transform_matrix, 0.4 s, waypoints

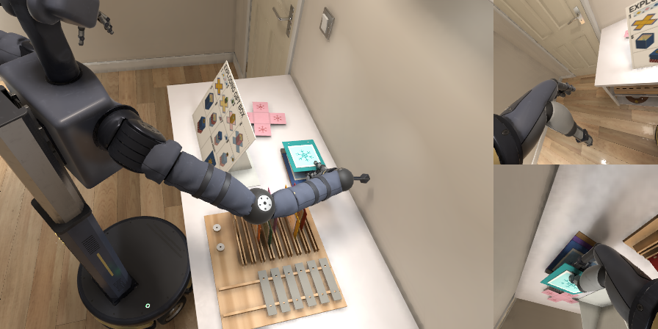R 611 -458 67, 62 76 -20, -22 -8 -97, 0, tips 15 39 124, 24 51 126, 6 53 125, -10 43 56, -22 42 51. L 317 374 342, 0 0 -100, -100 0 0, 96, tips 15 12 123, 21 -106 124, 4 -106 125, -13 -107 122, -28 -104 102. Base. Camera -168 -729 1002, 50 38 -78, 66 -75 6
right matrix: 0.756 -0.218 0.618 0.611 -0.645 -0.080 0.760 -0.458 -0.117 -0.973 -0.201 0.067; gripper: 0.000; thumb: 0.015 0.039 0.124; index: 0.024 0.051 0.126; middle: 0.006 0.053 0.125; ring: -0.010 0.043 0.056; little: -0.022 0.042 0.051
left matrix: 0.000 -1.000 0.000 0.317 -1.000 0.000 0.000 0.374 0.000 0.000 -1.000 0.342; gripper: 0.096; thumb: 0.015 0.012 0.123; index: 0.021 -0.106 0.124; middle: 0.004 -0.106 0.125; ring: -0.013 -0.107 0.122; little: -0.028 -0.104 0.102
base: 0.000 0.000 0.000

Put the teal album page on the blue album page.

right matrix: 0.756 -0.218 0.618 0.610 -0.644 -0.079 0.761 -0.459 -0.117 -0.973 -0.200 0.062; thumb: 0.023 0.074 0.105; index: 0.018 0.031 0.116; middle: 0.005 0.035 0.114; little: -0.021 0.042 0.051
